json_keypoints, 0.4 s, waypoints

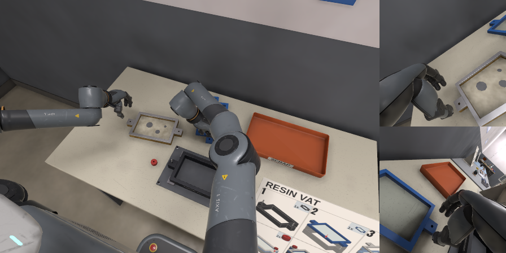R 617 -32 927, 0 0 -100, 21 -98 0, 47, tips 16 15 123, 26 78 124, 6 78 125, -13 40 67. L 566 344 973, 0 0 -100, -99 -15 0, 46, tips 17 -15 124, 26 -78 125, 6 -78 125, -13 -40 66. Base. Camera 156 -164 1699, 50 24 -83, 39 -92 -3
{"right": {"points": [617.1, -32.1, 1047.2, 610.2, 0.1, 927.1, 624.5, -64.9, 927.3], "thumb": [16.4, 15.0, 123.2], "index": [26.4, 78.1, 124.4], "middle": [5.6, 78.1, 124.7], "ring": [-13.1, 39.9, 66.7]}, "left": {"points": [565.4, 343.8, 1093.3, 532.9, 338.9, 973.2, 598.5, 348.7, 973.4], "thumb": [16.6, -15.2, 123.7], "index": [26.4, -77.9, 124.6], "middle": [5.6, -78.3, 124.9], "ring": [-13.1, -40.2, 66.3]}, "base": [0.0, 0.0, 0.000]}

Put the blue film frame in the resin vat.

{"right": {"points": [618.5, -31.4, 995.4, 611.6, 0.8, 875.3, 626.0, -64.4, 875.5], "thumb": [16.5, 14.6, 123.2], "index": [26.6, 78.6, 124.4], "middle": [5.6, 78.7, 124.6], "ring": [-13.3, 39.9, 66.0]}, "left": {"points": [565.6, 343.7, 1093.2, 533.0, 338.9, 973.1, 598.8, 348.7, 973.3], "thumb": [16.5, -15.4, 123.7], "index": [26.8, -77.8, 124.6], "middle": [5.6, -78.4, 124.8], "ring": [-13.3, -40.2, 65.7]}, "base": [0.1, 0.0, 0.001]}
